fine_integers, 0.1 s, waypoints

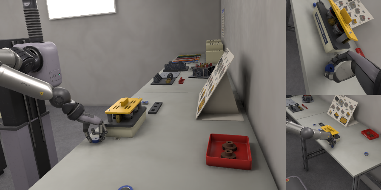R 446 -273 14, 1 0 -100, 87 50 1, 21, tips 12 21 104, 21 54 106, 5 55 105, -8 34 53. Base. Camera 856 -994 380, -28 93 -25, 96 27 -8
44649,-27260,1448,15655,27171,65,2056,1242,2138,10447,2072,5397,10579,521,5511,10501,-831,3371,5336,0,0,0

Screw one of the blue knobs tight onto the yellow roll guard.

44633,-27263,1548,15653,27169,65,556,1445,3901,9904,1853,4334,10226,515,4740,10212,-832,3366,5221,-84,53,0
